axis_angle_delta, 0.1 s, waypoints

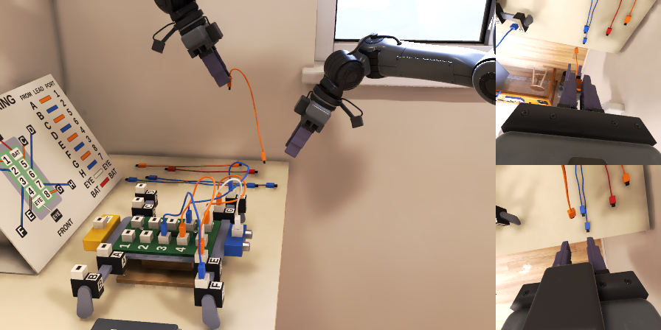R 361 59 115, 0 49 -87, 100 0 0, 31. L 365 219 270, 0 -50 -86, 100 0 0, 13. Base. Camera -685 35 504, 92 11 -38, 12 -99 0

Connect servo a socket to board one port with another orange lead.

right position: 0.0 0.0 0.0; rotation: 0.89 -0.45 0.02 0.1
left position: -0.3 -0.6 2.2; rotation: -0.48 0.78 -0.40 0.2; gripper: 0.0
base: -0.1 0.0 0.0
